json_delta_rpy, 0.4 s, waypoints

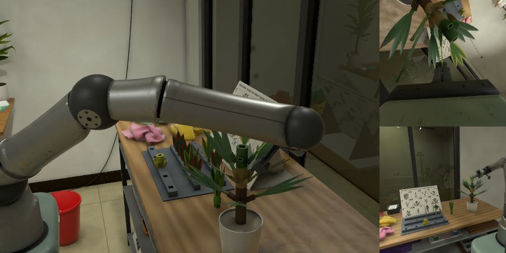R 646 -159 348, 23 88 -42, -72 44 53, 2. Base. Camera 230 -918 703, 26 89 -37, 96 -29 -2

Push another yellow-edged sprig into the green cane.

{"arm": {"position": {"x": 0.9, "y": 0.2, "z": 0.0}, "rotation": {"roll": -0.4, "pitch": -0.6, "yaw": 0.0}, "grip": 0.23}, "base": {"forward": 0.0, "left": -0.2, "turn_left": 0.0}}
